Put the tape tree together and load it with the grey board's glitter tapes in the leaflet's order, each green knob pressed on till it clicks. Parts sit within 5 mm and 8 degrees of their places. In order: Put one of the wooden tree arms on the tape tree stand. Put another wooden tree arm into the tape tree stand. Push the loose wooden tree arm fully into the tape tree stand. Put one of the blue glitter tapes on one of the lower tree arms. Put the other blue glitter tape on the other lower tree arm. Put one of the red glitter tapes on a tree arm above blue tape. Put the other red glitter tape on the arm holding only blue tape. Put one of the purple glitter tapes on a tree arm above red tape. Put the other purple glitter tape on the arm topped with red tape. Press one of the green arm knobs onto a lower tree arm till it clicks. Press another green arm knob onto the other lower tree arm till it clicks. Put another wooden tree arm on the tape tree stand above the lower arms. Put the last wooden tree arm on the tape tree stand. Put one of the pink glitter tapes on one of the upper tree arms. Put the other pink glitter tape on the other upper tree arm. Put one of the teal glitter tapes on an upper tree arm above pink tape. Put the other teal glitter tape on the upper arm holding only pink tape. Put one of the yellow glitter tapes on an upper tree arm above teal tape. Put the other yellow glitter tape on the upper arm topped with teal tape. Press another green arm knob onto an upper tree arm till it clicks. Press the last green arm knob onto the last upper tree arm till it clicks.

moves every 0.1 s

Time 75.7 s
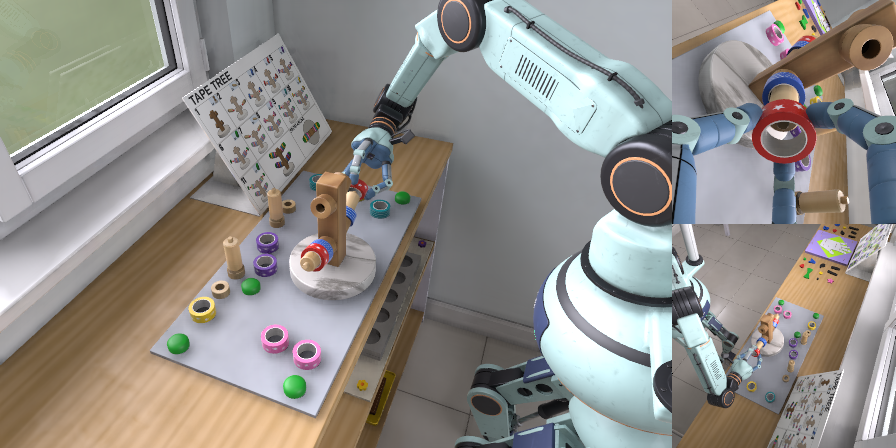C540 R508646458465530411411460522038t500474645i523513645m477514645e556563463

R494505487
R493505484
R493505482
R493505483
R494504486
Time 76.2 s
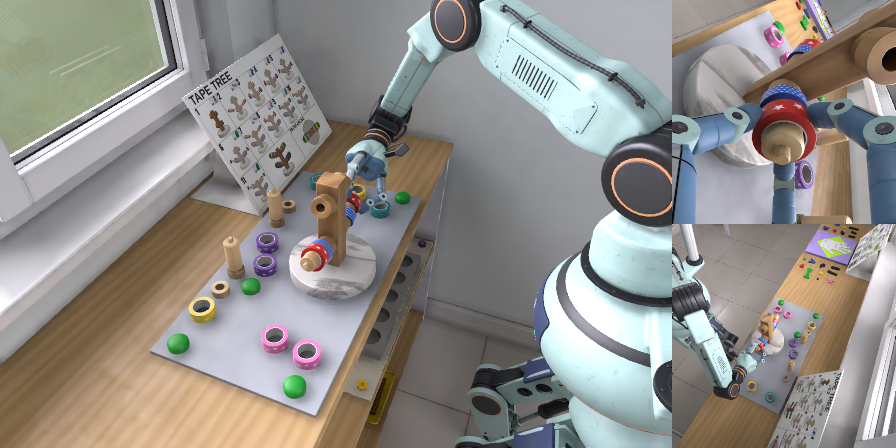C540 R504649449465530411411460522038t500474645i523513645m477514645e553562460

R495503490
R498502495
hold
hold
Rt500524488i471482482m529482483
Rt500509497i489493496m511493496
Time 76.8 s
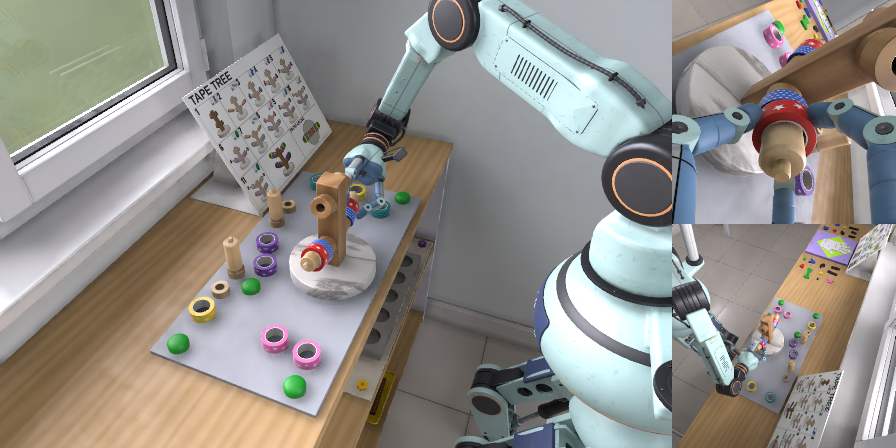C540 R503650447465530411411460522038t500474645i523513645m477514645e552562459

Rt500499500i501500500m499500500
Rt500497500i502501500m498501500
Rt500495500i504502500m496502500
Rt500489500i509505500m491505500
Rt500490501i509505501m491505501
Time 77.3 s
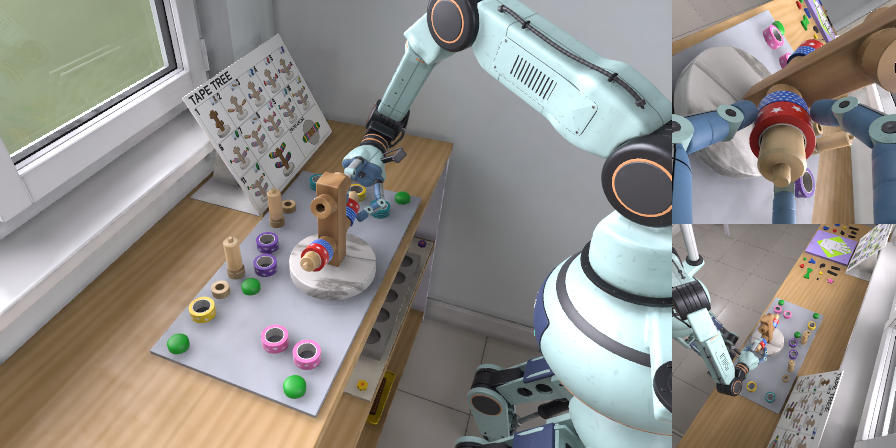C540 R503650447465530411411460522049t500467646i528516646m472516645e552562459

Rt500494501i506504501m494503501
hold
hold
R500499501
R503497508
R507494516
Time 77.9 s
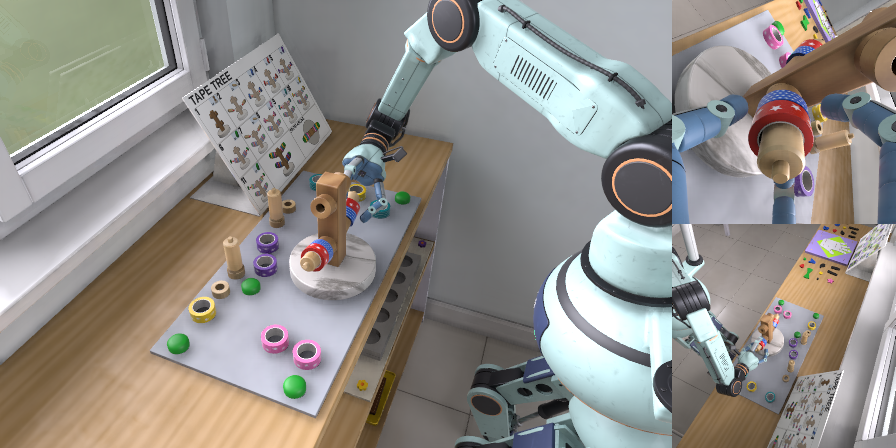C540 R503649448465530411411460522062t500461647i534520647m466519646e552562460

R510492523
R511490528501500499500
R509486529506501496500
R503483529512502494500
R493479524516502492500
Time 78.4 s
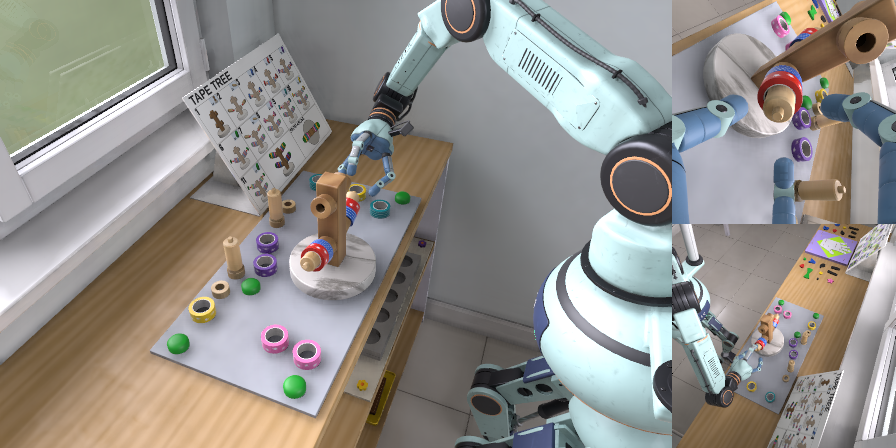C540 R508643463465539415409462520062t500461647i534520647m466519646e558558462

R483477518517503491500
R473476511517503491500
R467477504517503491500
R464480497517503491500
R462484491517503491500
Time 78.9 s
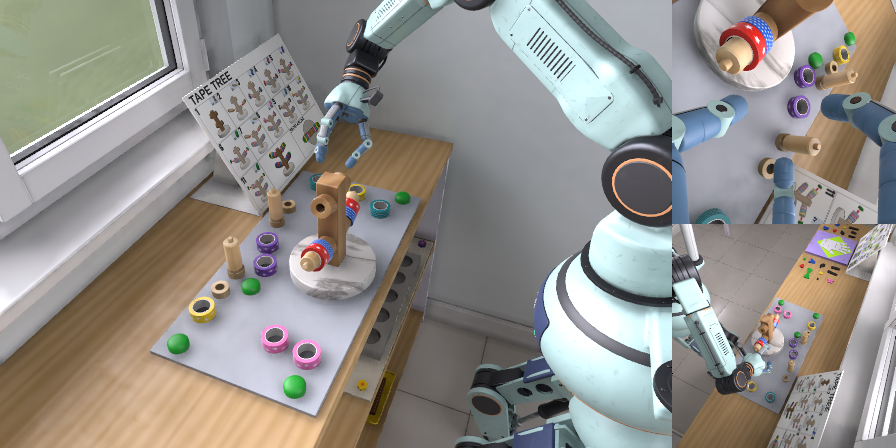C540 R493632468470569434405473514062t500461647i534520647m466519646e554542450

R461488486517502491500
R460493482517502491500
R461499477517503491500
R464507474517503491500
R468516473517503492500
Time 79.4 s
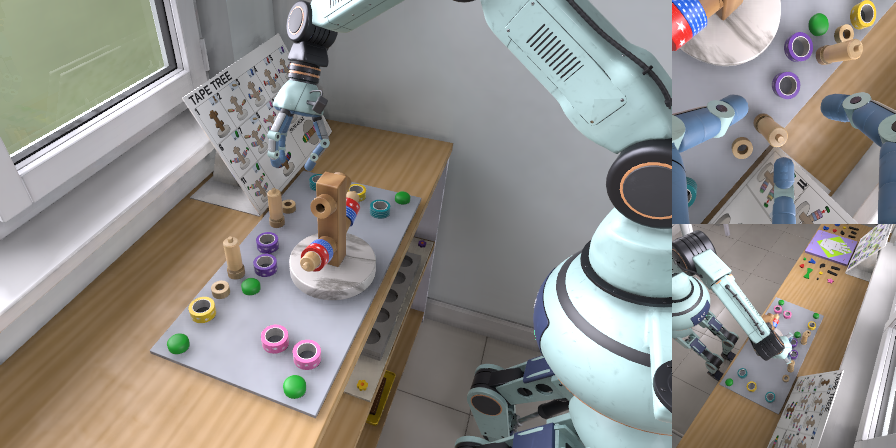C540 R473631458482590460402485512062t500461647i534520647m466519646e545536435

R472524473517503492500
R477533476517503491500
R482540479517503491500
R488542485515502492500
R494539491513502494500
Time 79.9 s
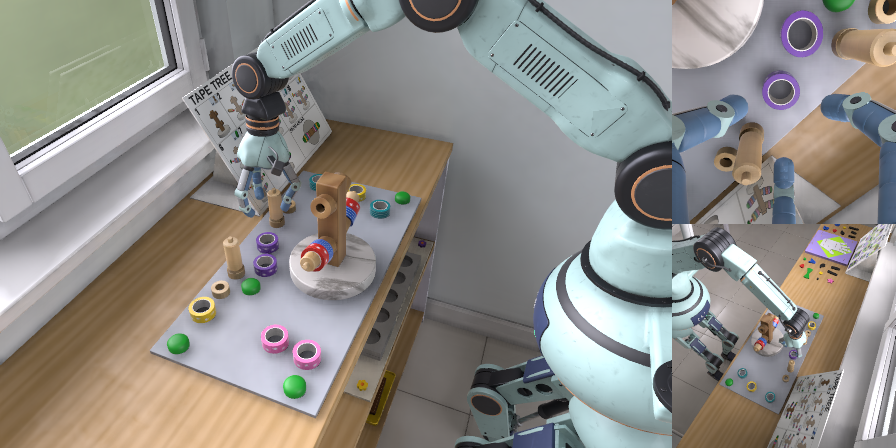C540 R462649447496599490401497514062t500461647i534520647m466519646e533543423

R498529496510501496500
R500519498506501497500
R500509499
R500503500501500500500
hold
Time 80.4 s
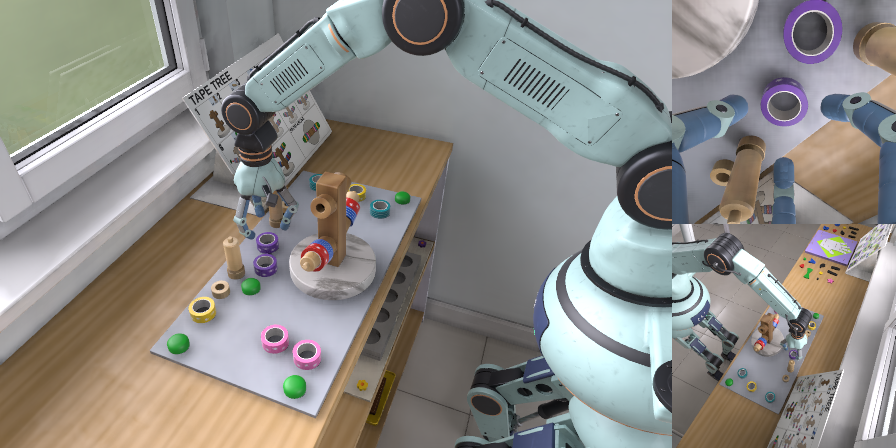C540 R462658446500600500401500515062t500461647i534520647m466519646e529548420

hold
R500506501
R500514501
R500520500
R500522500
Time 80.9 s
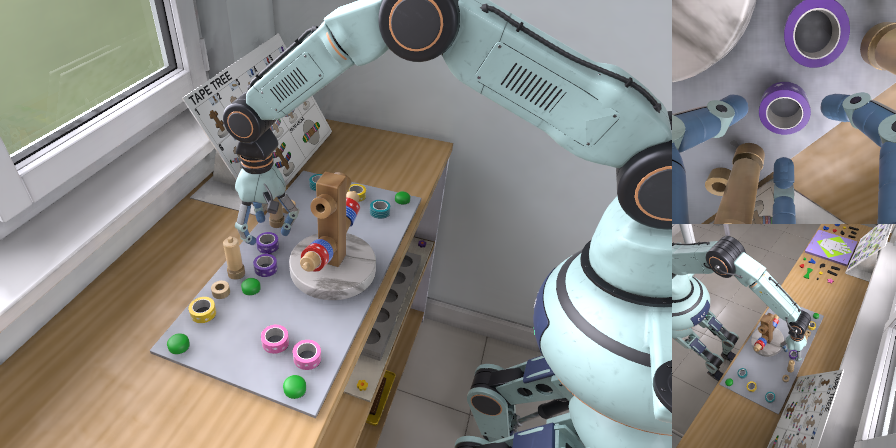C540 R462663446500600500401500515062t500461647i534520647m466519646e527551421

R500520500
R501516500
R500509500
hold
R500500500
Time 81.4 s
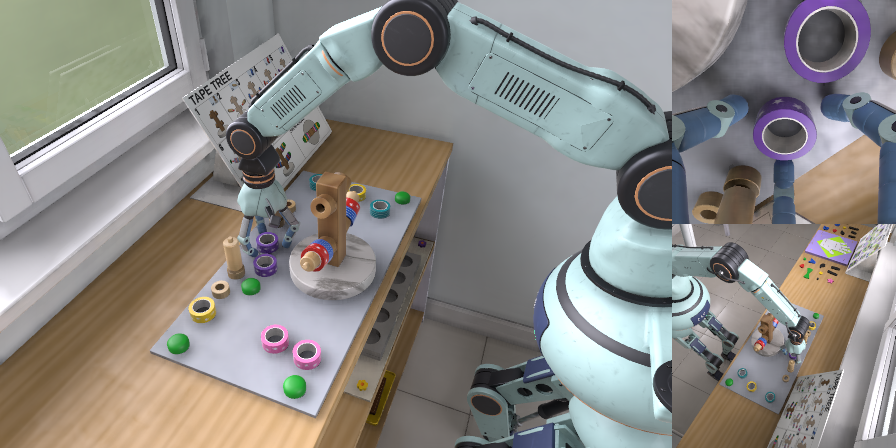C540 R462670446500600500401500515062t500461647i534520647m466519646e526555422

hold
Rt500506500i495497500m505497500
Rt500512500i489494500m510494500
Rt500512500i489494500m510494500
Rt500503499i496497499m504498499
Rt500513495i483490492m517490493
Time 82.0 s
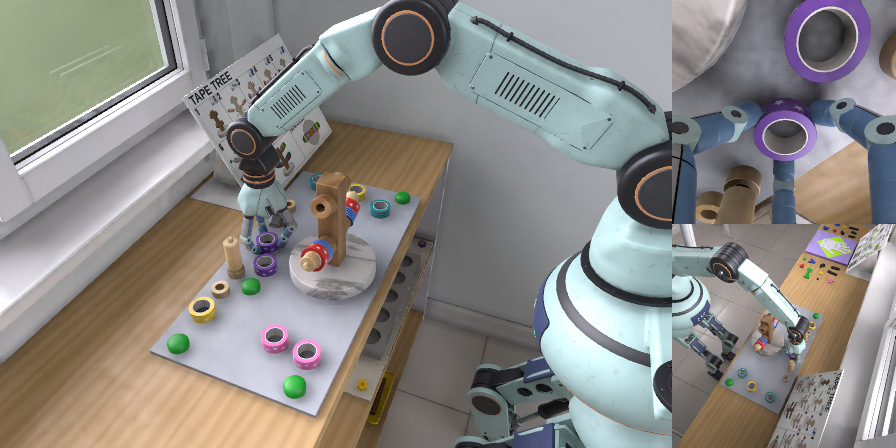C540 R462670446500600500401500515043t500472647i526515647m474515647e526555422

Rt500524489i471483483m529483483
R500499500t500532484i463479475m537479475
R500494500t500531483i463479474m537479474
R500487500
R498479501498500501500i464478475
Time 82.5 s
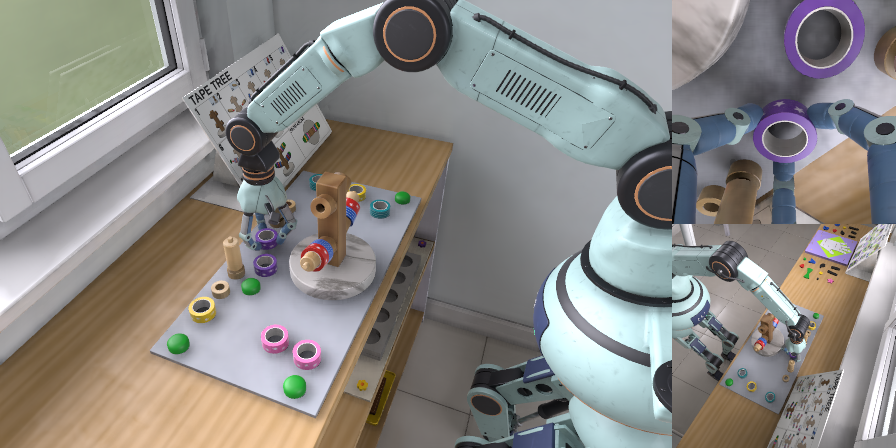C540 R462667446500600500401500515038t500475645i523514645m476514645e526553421

R496473503495499503500t500529484m536479475
R497465507491499505500
R499460510487498506500
R506457516485498508500
R514459521484498509500
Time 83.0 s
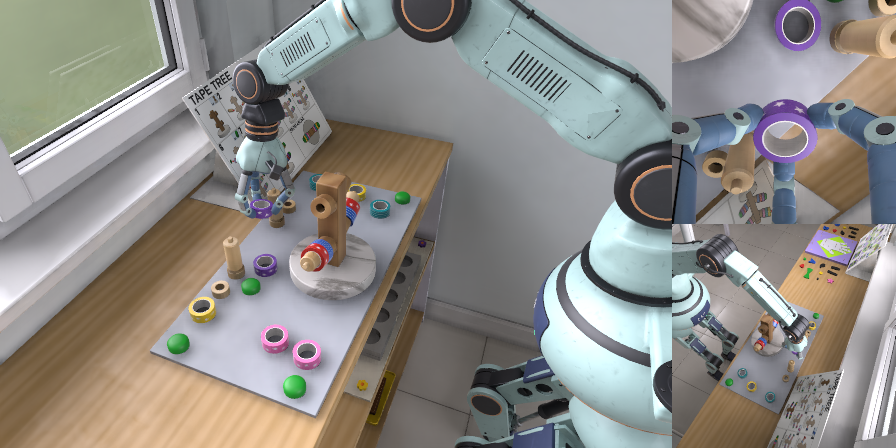C540 R461649450490598482401493513038t500475645i523514645m476514645e534545427

R524465525483498509500
R531472526483497508500
R537481526484497508500
R540486526484498509500
R542493525483498509500
